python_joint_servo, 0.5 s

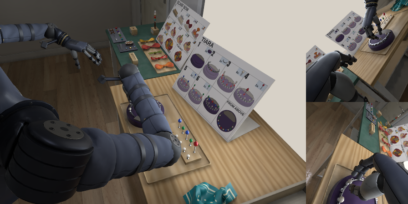R joints 49 9 -63 88 34 -68 19, 543 85 91, 4 -3 -100, 70 71 0, 17, tips 15 31 125, 24 63 126, 6 63 126, -10 40 66, -21 39 60. L joints 58 69 -72 75 142 -57 -86, 547 365 145, 15 -31 -94, -41 84 -35, 96, tips 15 12 123, 21 -106 124, 4 -106 125, -13 -107 122, -28 -104 102. Torso joints 772. Base. Camera 7 -477 738, 59 47 -66, 63 -78 1
right.servo_j([0.864, 0.163, -1.107, 1.534, 0.593, -1.193, 0.327])
right.gripper.move(0.017)
right.move_thumb(0.015, 0.031, 0.125)
right.move_index(0.024, 0.063, 0.126)
right.move_middle(0.006, 0.063, 0.126)
right.move_ring(-0.010, 0.040, 0.066)
right.move_little(-0.021, 0.039, 0.060)
left.servo_j([1.015, 1.205, -1.252, 1.304, 2.483, -0.994, -1.496])
left.gripper.move(0.096)
left.move_thumb(0.015, 0.012, 0.123)
left.move_index(0.021, -0.106, 0.124)
left.move_middle(0.004, -0.106, 0.125)
left.move_ring(-0.013, -0.107, 0.122)
left.move_little(-0.028, -0.104, 0.102)
torso.move(0.772)
base.move(0.000, 0.000, 0.000)

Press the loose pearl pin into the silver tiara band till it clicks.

right.servo_j([0.848, 0.162, -1.117, 1.526, 0.580, -1.176, 0.327])
right.gripper.move(0.014)
right.move_thumb(0.015, 0.033, 0.125)
right.move_index(0.024, 0.061, 0.126)
right.move_middle(0.006, 0.062, 0.126)
right.move_little(-0.021, 0.040, 0.060)
